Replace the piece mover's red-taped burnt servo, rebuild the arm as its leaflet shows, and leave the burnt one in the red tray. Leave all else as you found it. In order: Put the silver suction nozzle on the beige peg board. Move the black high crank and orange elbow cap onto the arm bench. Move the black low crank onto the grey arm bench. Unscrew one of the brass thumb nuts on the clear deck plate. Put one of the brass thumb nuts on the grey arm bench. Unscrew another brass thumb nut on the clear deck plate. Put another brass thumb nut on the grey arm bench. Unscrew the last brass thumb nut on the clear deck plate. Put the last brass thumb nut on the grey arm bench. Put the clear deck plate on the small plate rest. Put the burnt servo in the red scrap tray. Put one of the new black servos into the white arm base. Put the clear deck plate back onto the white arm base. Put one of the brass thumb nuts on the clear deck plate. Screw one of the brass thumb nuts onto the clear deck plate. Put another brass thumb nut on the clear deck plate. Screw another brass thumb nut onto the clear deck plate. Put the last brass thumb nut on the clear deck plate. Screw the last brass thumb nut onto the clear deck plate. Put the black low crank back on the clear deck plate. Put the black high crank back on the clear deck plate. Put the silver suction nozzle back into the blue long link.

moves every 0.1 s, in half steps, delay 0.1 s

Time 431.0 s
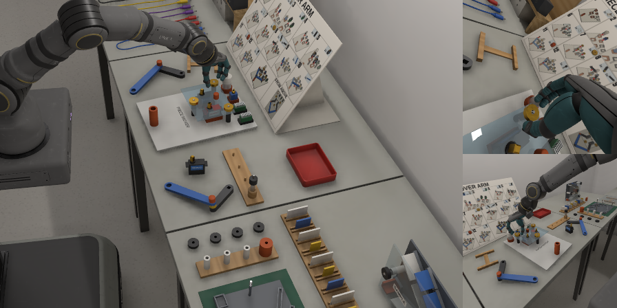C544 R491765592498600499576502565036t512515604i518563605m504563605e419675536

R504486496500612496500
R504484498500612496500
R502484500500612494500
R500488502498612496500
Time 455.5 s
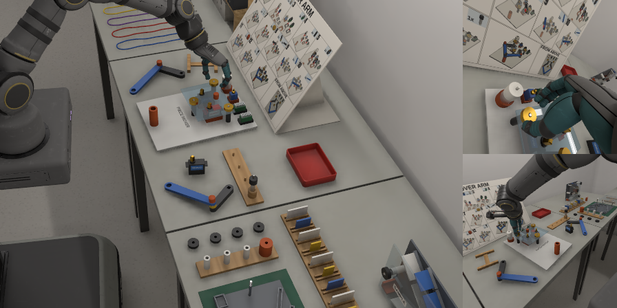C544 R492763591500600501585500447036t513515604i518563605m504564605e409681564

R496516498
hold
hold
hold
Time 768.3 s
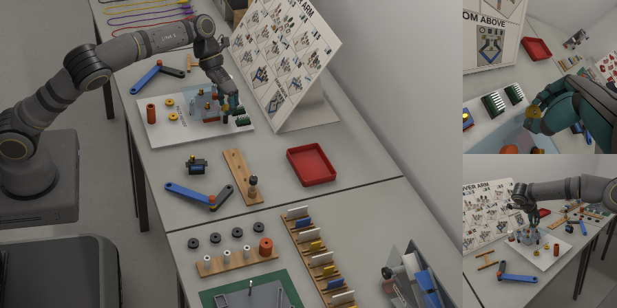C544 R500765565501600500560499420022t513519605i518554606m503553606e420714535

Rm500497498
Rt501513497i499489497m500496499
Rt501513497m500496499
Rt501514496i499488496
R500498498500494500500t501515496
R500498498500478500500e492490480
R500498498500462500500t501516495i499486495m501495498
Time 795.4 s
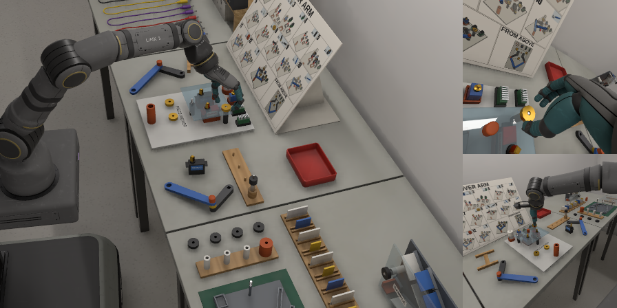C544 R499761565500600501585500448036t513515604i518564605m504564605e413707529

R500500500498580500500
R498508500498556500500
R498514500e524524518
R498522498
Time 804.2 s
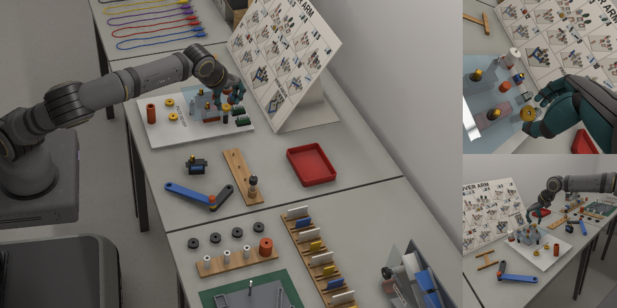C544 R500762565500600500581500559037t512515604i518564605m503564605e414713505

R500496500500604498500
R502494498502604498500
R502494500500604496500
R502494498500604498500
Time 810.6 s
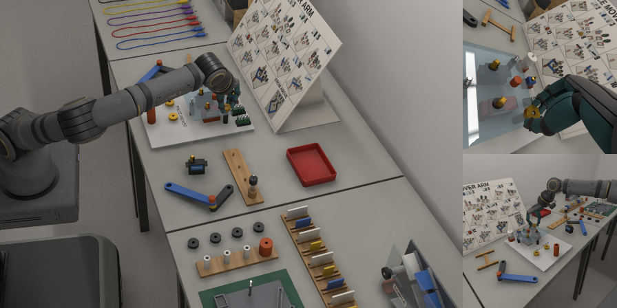C544 R500765566500600500550500587018t513520605i518551605m504549605e422723501

R498500498500432500500
R500500500500434500500
R500500500500440500500
R500500500500458500500
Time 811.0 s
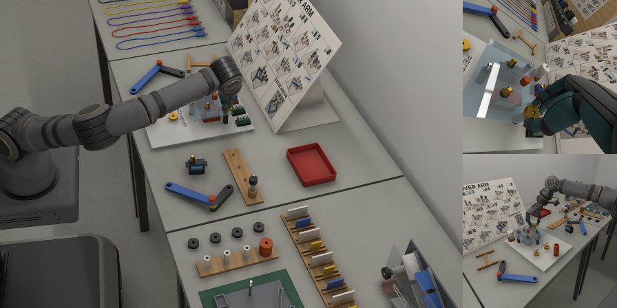C544 R500765566500600501513499599018t513520605i518552605m504549605e430732507

hold
hold
hold
Rt498511497i500493498m500495498
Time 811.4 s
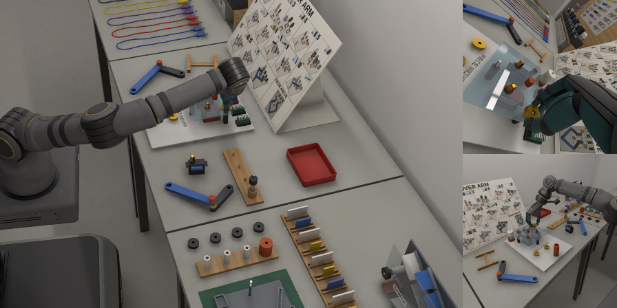C544 R500765566500600501503499600018t513520605i518552605m504549605e431734510

Rt499513497i500492498
Rt499510497i500493498m500496498
Rt500504499i500497499m500499499
Rt500499500i499500500m500501500
Rt500499500i499501500m500501500
Rt500498500i499502500m500502500
Rt500498500i500503500m500502500
Rt500495500i500507500m500507500
Rt499494500i500509500m500513500
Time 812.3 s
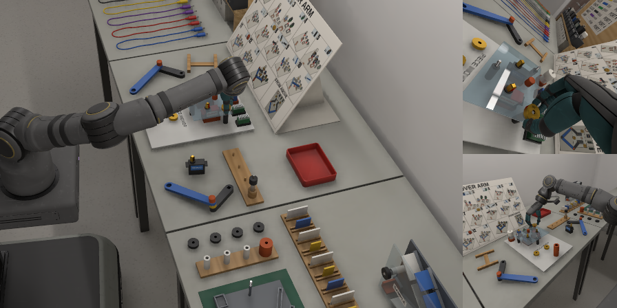C544 R500765566500600500503500600023t513517605i517555606m503551605e431734510

Rt499497500
Rt499500500
Rt500502500
hold
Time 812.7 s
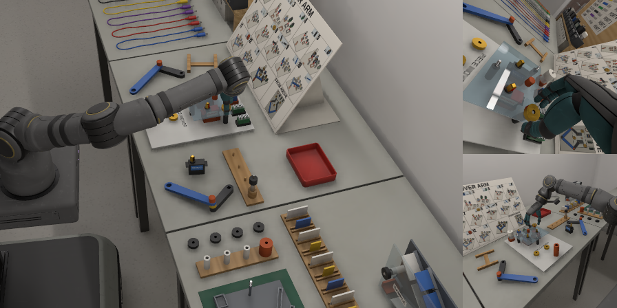C544 R500765566500600500503500600038t513513605i517563606m503563606e431734510

R500498500
R498490498
R496484498500502500500
R496480498500516500500e490490482
R496480498500534500500
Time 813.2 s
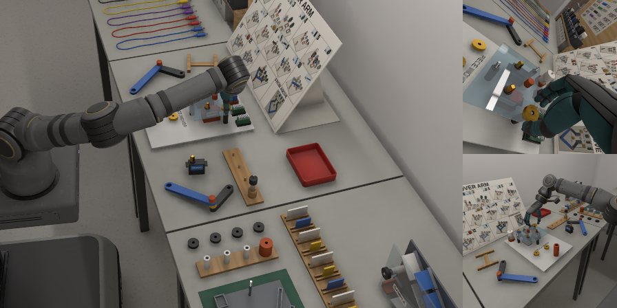C544 R499763566500600500504500600037t513515605i517563606m503564606e431733509

R498486500500560500500
R500490500500580500500
R500496500500594500500
R500498498502600500500
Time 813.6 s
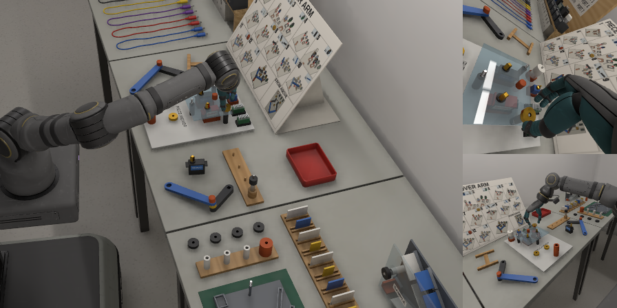C544 R499761566500600500533500594037t513515605i517563606m503564606e427729504

R500500498502602500500e430414504
R500500496502602500500
R500500498500602500500
R500500498500602500500
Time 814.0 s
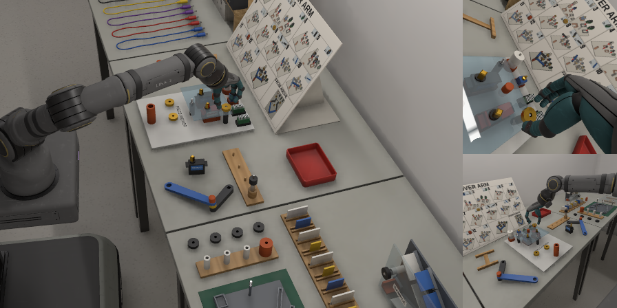C544 R499761566499600500581501559037t513515605i517563606m503564606e414713505

R500498498500604498500
R502496498500604498500e466454586
R502494498500604498500
R502494498500604498500
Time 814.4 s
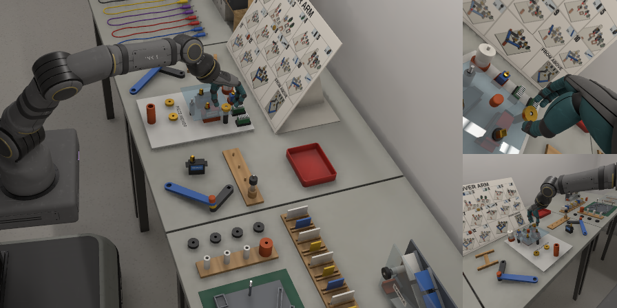C544 R499762565499600500600501509037t513515605i517563606m503564606e408704518

R502494498500604498500
R502496498500604498500
R502498500500604498500
R500500500500602498500
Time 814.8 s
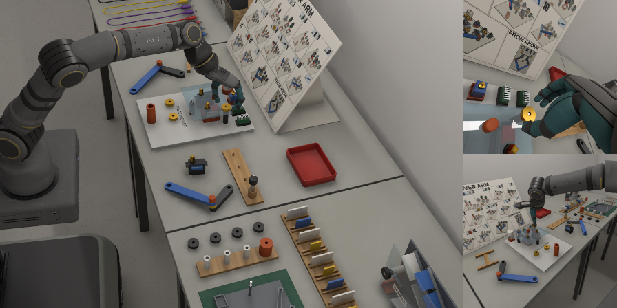C544 R500761565500600501593501462037t513515605i517563606m503564606e410705526

R500500500498590500500e552546554
R498502500498574500500
R498510500498548500500
R498516500
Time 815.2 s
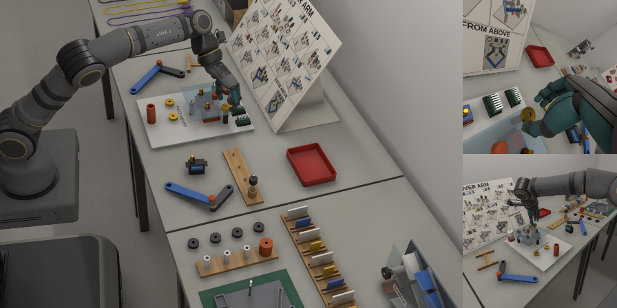C544 R500761565501600501563500423037t513515605i517563606m503564606e418712536

R500522500
R500522498500504500500
hold
hold
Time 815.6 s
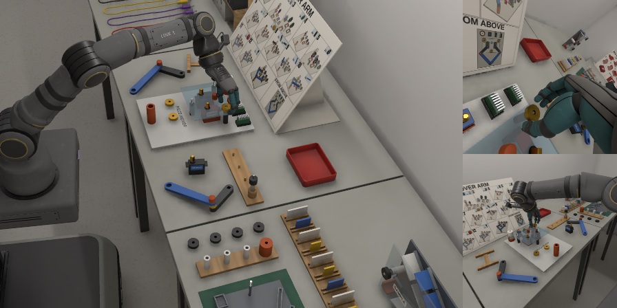C544 R500764565501600500560500420037t513515605i517563606m503564606e419713537

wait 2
R500500500
hold
Rt500503500i500496500m500497500
Rt500505500i500494500m500494500
Rt500505500i500494500
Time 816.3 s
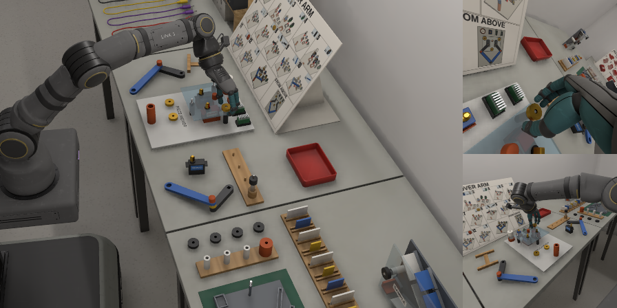C544 R499765565501600500559500420034t513516605i517562606m503563606e419713537

Rt500505500i500494500m500494500
Rt500504500i500494500m500494500
Rt500504500m500494500
Rt500504500i500499500m500494500
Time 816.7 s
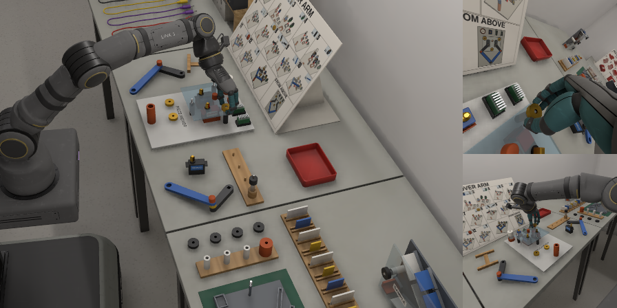C544 R500765565501600500559500420022t513521605i518556606m503556606e419713537

Rt500501500i500496499m500499500
Rt500507498i500492497m500498498
Rt501513496i500488496m501496497
hold
Rt501513496i499489497m501495498
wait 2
R500498498500490500500t501513496
R500498498500476500500
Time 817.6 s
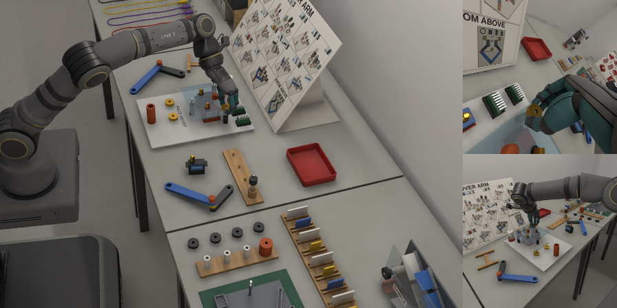C544 R500765565501600500560500420019t513523604i518554606m504554605e419713537

R500498498500458500500t502514496i499488496
R500498500500444500500
R498498500500436500500t501515496
R500498500500434500500m500495498
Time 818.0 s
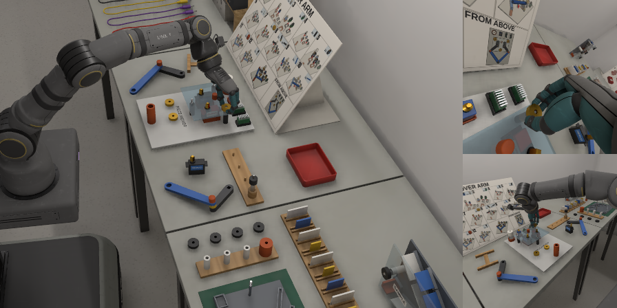C544 R500765565501600500575500434019t514523604i518554605m504554605e415708532

R500498500500432500500e468476456
R500498500500432500500
R498498500500432500500
R498498500500432500500
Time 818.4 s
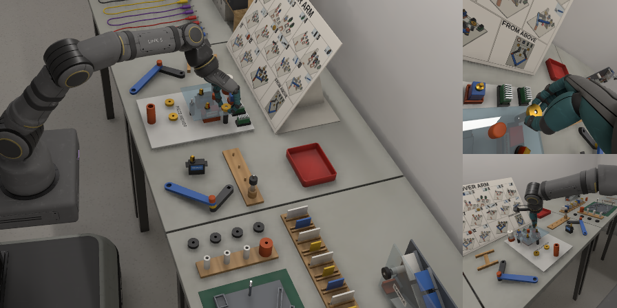C544 R499765565501600500592500460018t514523604i518554605m503554605e412706527

R500498500500432500500
R500498500500430500500
R500498498500430500500
R500500498500432500500
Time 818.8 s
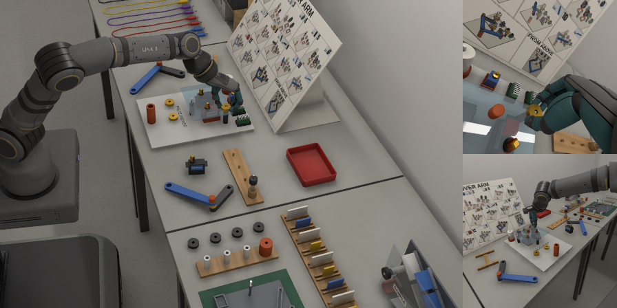C544 R499765566500600500600500496018t513523604i518554605m503554605e408704521

R500500498500432500500e516524436
R500500498500432500500
R500498498500432500500
R500498498502432500500
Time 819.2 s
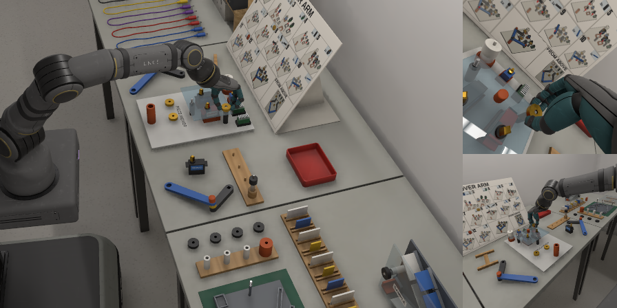C544 R499765566500600500593500536018t513523604i518554605m503554605e411708510

R500498498502430500500
R500498498502430500500
R500498498500430500500
R500498498500432500500
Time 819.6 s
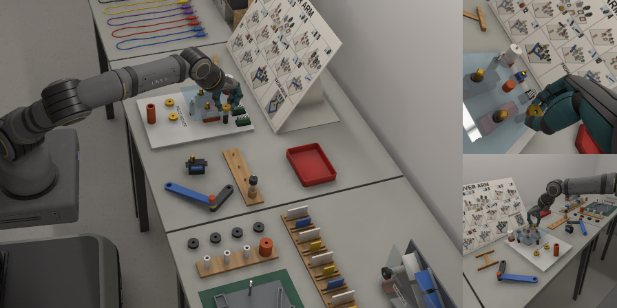C544 R499765565500600500578500563018t513523604i518554605m503554605e415714503

R500500498500432500500
R500500498500432500500
R500502498500430500500
R500500498500430500500
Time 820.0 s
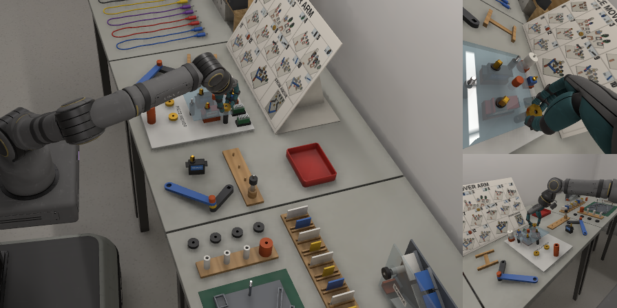C544 R499764565500600500550500586018t513523604i518554605m503554605e422724500

R500500498500432500500
R500500498500438500500
R500500498500450500500
R500500500500468500500
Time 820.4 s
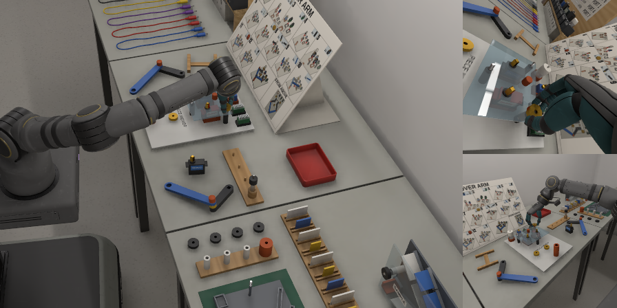C544 R499764565500600500513500599018t513523604i518554605m503554605e430733506

hold
hold
hold
hold
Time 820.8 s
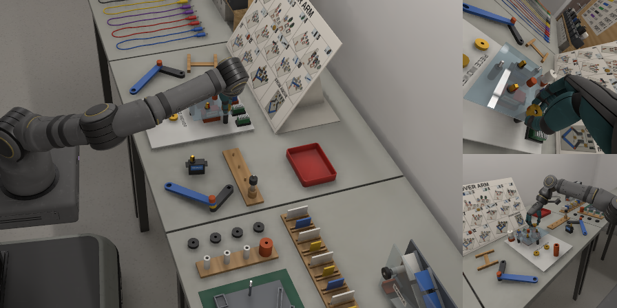C544 R499765565500600500502500600018t513523604i518554605m503554605e431734508

Rt500512497i499491498m500496499
Rt500504499i500497499m500499500
Rt500499500i500501500m500501500
Rt500499500i500501500m500501500
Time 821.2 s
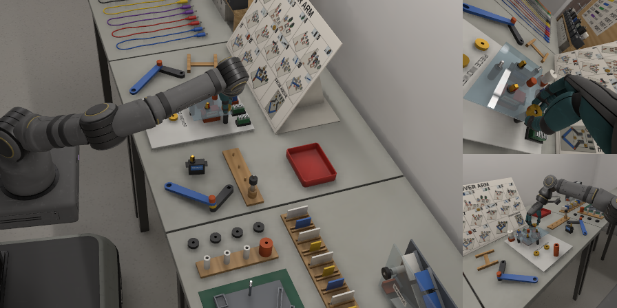C544 R499765565500600500502500600019t513522604i518554606m503554605e431734508

Rt500498500i500502500m500502500
Rt500498500i500502500m500503500
Rt500494500i500507500m500507500
Rt500494500i500508500m500507500
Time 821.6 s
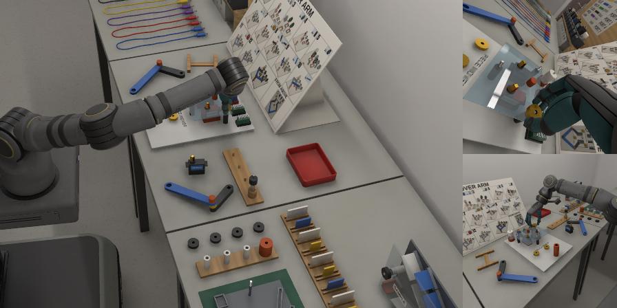C544 R499765565500600500502500600026t513519604i518558606m503558605e431734508

Ri500506500
Rt500498500
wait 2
R500498498
R500492498
R500484498500502500500
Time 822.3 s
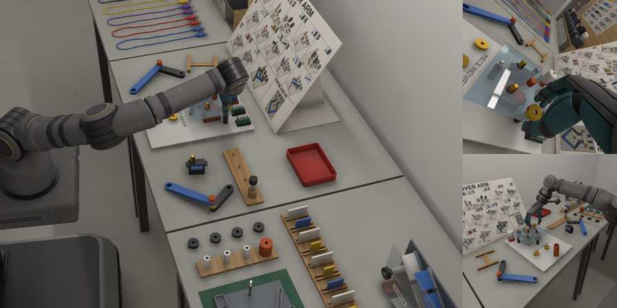C544 R499765565500600500502500600036t513515604i518564606m503563605e431734508

R502478500500516500500e494492492
R502478500500534500500
R502484500500560500500
R500492500500580500500
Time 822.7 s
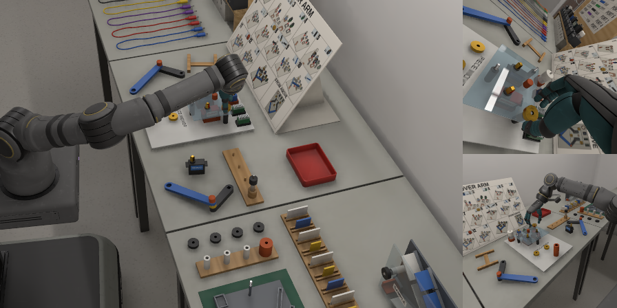C544 R499762565500600500512500599036t513515605i518564606m503563605e429731506

R500496500500594500500
R500500500502600500500
R500500498502602500500e432414504
R500500498502604500500
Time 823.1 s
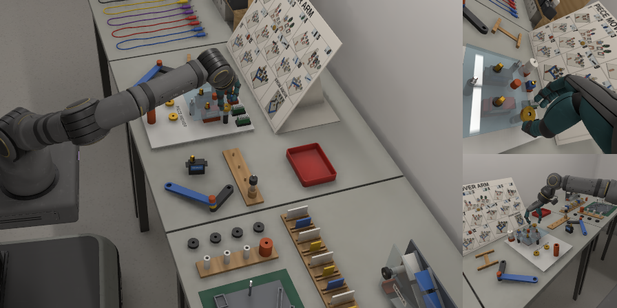C544 R499761565500600499556500583036t513515605i518564606m503563605e419720502

R500500498502604500500
R500500500500604500500
R500500498500602498500
R502498498500602498500e466454586
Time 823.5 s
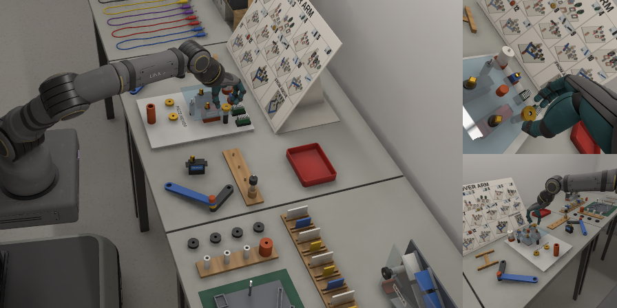C544 R499761565499600500588501547036t513515605i518564606m503563605e412710508

R502494496502604498500
R502494498502604498500
R502494498500604498500
R502496500498604498500
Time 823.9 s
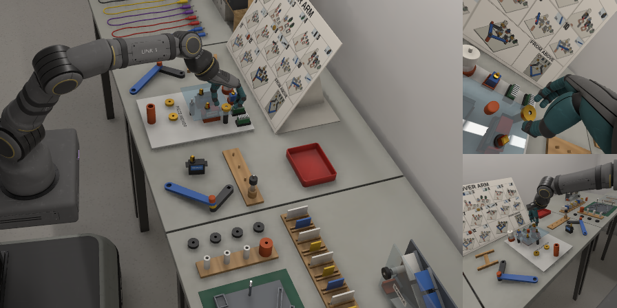C544 R499761565499600501600501495036t513515605i518564606m503563605e408704521

R500498500498604498500
R500500500498602498500e554544560
R500500500498590500500
R500502500500574500500
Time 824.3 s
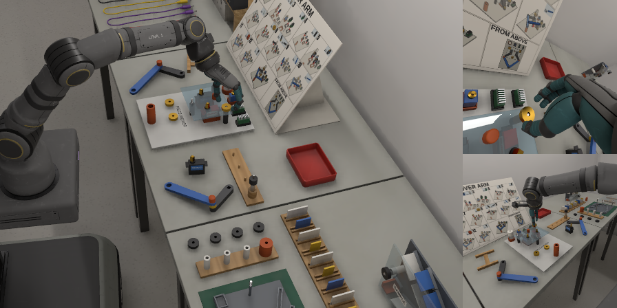C544 R500761565501600501579500439036t513515605i518564606m503563605e415709532

R500510500500548500500
R498518500500526500500
R500522500
R500524500
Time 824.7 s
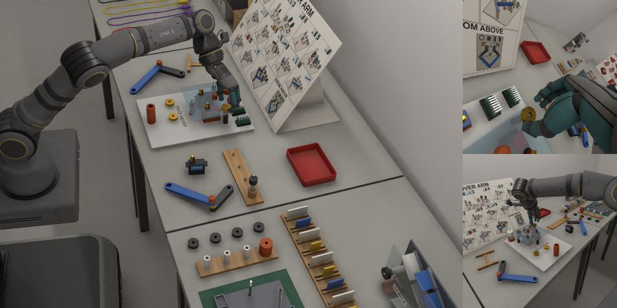C544 R500762565501600500561500421036t513515605i518564606m503563605e419713536

hold
hold
hold
hold
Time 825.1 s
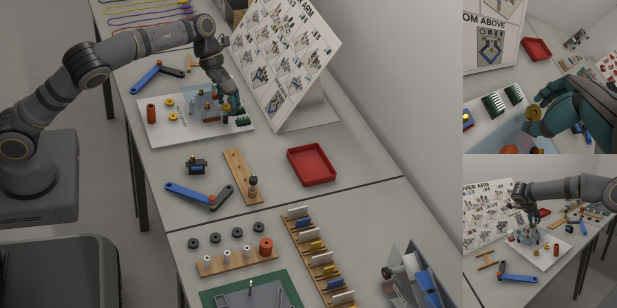C544 R500765565501600500560500420036t513515605i518564606m503563605e420713536

hold
Rt500506500i500494500m501495500
hold
Ri500493500m500495500
Rt500505500i500493500m500495500
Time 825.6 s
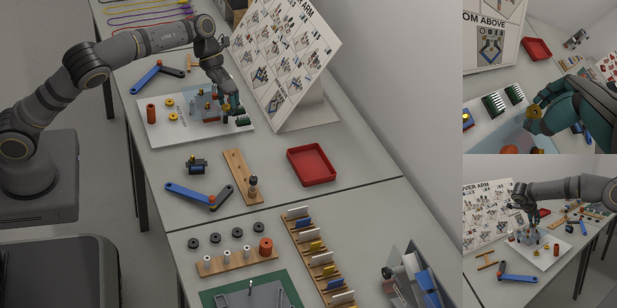C544 R500765565501600500560500420026t513520605i518558606m504559605e419713536

Rt500504500i500493500m500495500
Rt500499500i500493500m500495500
Rt500499500i500498499m500495500
Rt500502500i499496499m500499500
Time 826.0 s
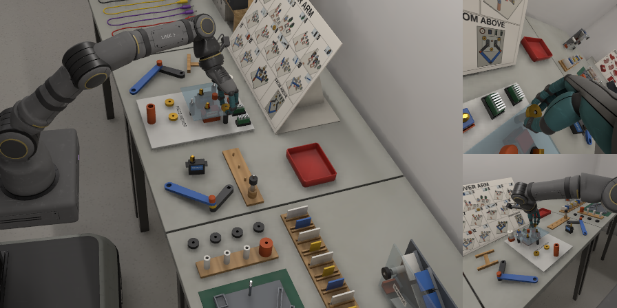C544 R500765565501600500560500420022t513520605i518553606m504554606e419713536

Rt501510498i499494498m500499499
Rt501516496i499490497m500498498
Rt501514496
Rt501514497i499490497m500496499
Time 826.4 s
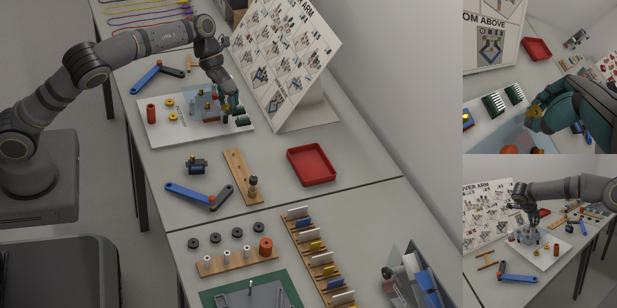C544 R500765565501600500560500420019t513522605i518553606m503554605e419713536

Rt501513497i499489497
hold
Rt501514496
R500500498
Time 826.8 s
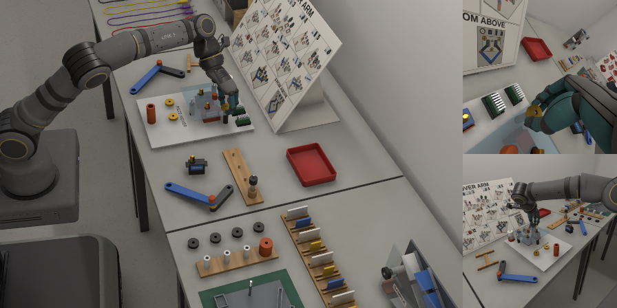C544 R500765565501600500560500420019t513522605i518553606m503553605e420713536

hold
R500500498500492500500
R500498500500476500500
R500498500500458500500
R500498500500444500500
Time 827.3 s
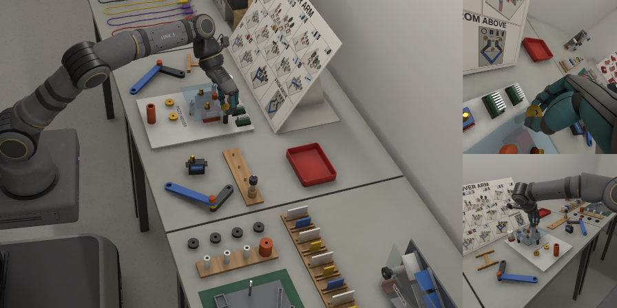C544 R500765565501600500562500422019t513522605i518553606m503553605e419713536

R498498500500438500500
R498498500500434500500
R498498500500432500500
R500500500500432500500t500515496i500488496m501495498e472478456
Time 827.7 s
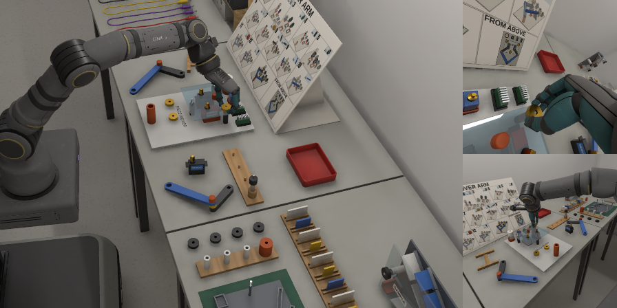C544 R500765565500600500585500448019t513522604i518553606m503554606e413707529

R500500500500430500500t501517495i500486495
R500500498500432500500
R498498498500430500500
R498498498500432500500i498488496
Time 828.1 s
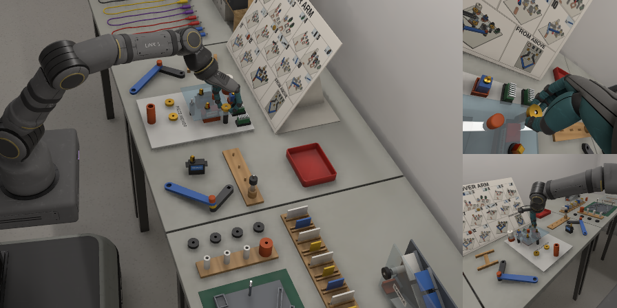C544 R500765565500600500597500478018t512522604i519552606m504554605e410705524

R498498498500432500500
R498500498500432500500
R498500500500432500500e514524436
R498498498502432500500
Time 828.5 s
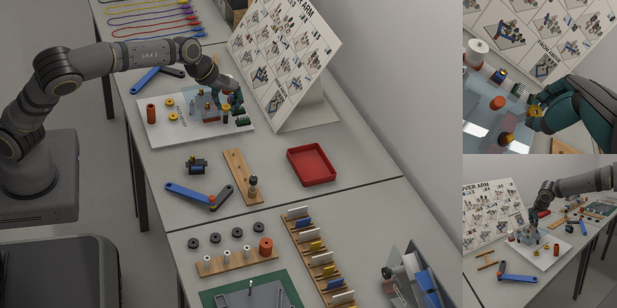C544 R499765566500600500599500514018t512523604i519553606m504554606e408704518

R498498498502432500500t503516495i498487495m500494497
R498498498502432500500
R498498498500430500500
R498498498500430502500
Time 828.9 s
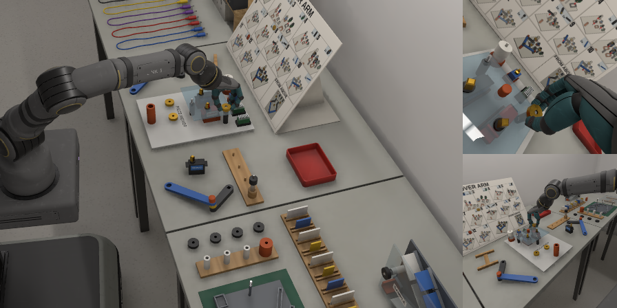C544 R499765566501600500588499548018t512523604i518553606m503554605e412710507

R498500498500430502500t502514496i500488496m500495498
R498500498502432502500t502512497i500489496
R498502498500432500500
R498500498500432500500t501511498i499489497
